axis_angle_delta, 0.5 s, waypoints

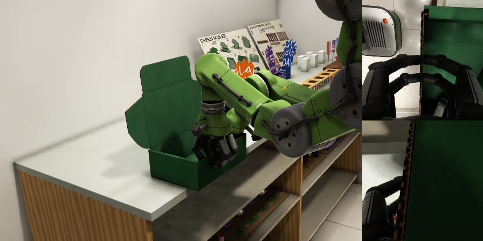R 572 -95 824, 59 2 -81, -4 100 0, 5, tips 18 -11 128, 18 9 127, -18 9 127, -18 -12 129. L 471 61 845, 1 0 -100, 100 5 1, 0, tips 19 5 130, 18 -9 129, -18 -9 130, -18 5 130. Base. Camera -118 853 1297, 63 -71 -31, -76 -64 -7

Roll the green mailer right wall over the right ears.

right position: 0.0 0.2 -0.3; rotation: -0.75 0.64 -0.18 0.4; gripper: 1.1; thumb: 0.0 -0.4 0.0; index: 0.0 0.4 0.0; middle: 0.0 0.4 0.0; ring: 0.0 -0.3 0.0
left position: 0.0 -0.1 -0.1; rotation: 0.72 -0.55 -0.41 0.6; thumb: 0.0 -0.8 -0.6; index: -0.1 1.8 -1.4; middle: -0.1 1.7 -1.1; ring: -0.1 -2.0 -1.5
base: -0.1 0.0 0.0
